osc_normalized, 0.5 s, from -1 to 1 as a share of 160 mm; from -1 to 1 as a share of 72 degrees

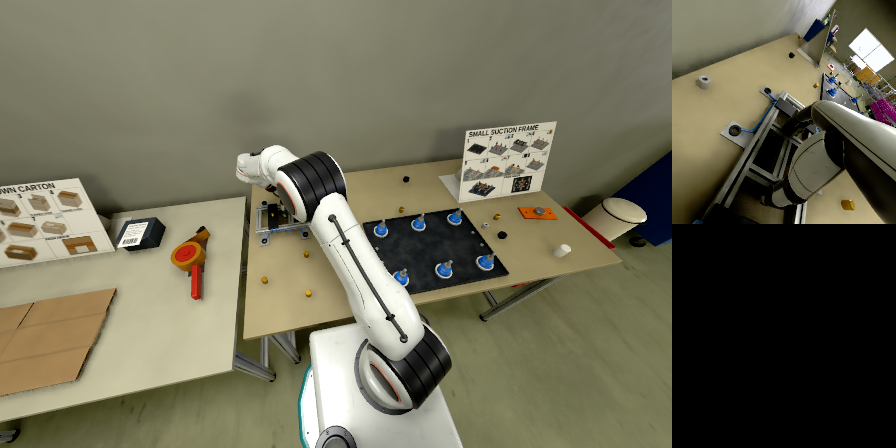R 667 165 25, 0 0 -100, 1 -100 0, 113, tips 21 0 177, 34 135 178, 9 135 178, -14 57 87, -30 58 78. Base. Camera 17 143 725, 62 -12 -78, -19 -98 0

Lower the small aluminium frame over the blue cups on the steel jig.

[0.000, -0.002, 0.046, 0.000, 0.000, 0.000, -0.45, 0.000, 0.000, 0.000, 0.000, 0.000, 0.000, 0.000, 0.000, 0.000, -0.005, 0.010, -0.035, -0.008, 0.012, -0.033, 0.000, 0.000, 0.000]
